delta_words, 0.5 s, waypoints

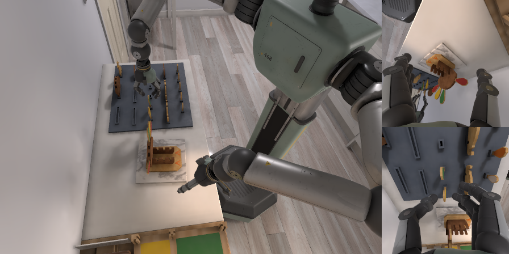R -170 794 763, 1 100 -2, 99 -1 12, 29, tips 0 -25 145, 23 35 147, 0 21 147, -23 34 147. L 49 771 339, -31 91 29, -69 0 -72, 126, tips 0 76 145, 23 -74 147, 0 -74 147, -23 -74 147. Base. Camera 954, 3 81 58, 100 -4 0

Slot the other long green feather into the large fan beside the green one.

R left 2 down 76 away 33 tipnear 1 close 1t500500499i500500500m500499499r500500500 L up 1 B500500500
